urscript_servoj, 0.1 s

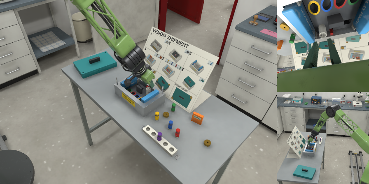R joints 12 57 92 62 16 -96, 1024 -141 103, 42 17 -89, -43 90 -3, 29. Torso joints 816. Base. Camera 721 -900 818, 22 70 -68, 95 -31 -1
servoj([0.2067, 1.0012, 1.6030, 1.0902, 0.2848, -1.6754])
rq_move(185)
set_torso([0.816])
set_base([0.000, 0.000, 0.0000])

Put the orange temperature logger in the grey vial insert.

servoj([0.1997, 0.9790, 1.5839, 0.8340, 0.2417, -1.5534])
set_base([0.000, 0.000, 0.0001])
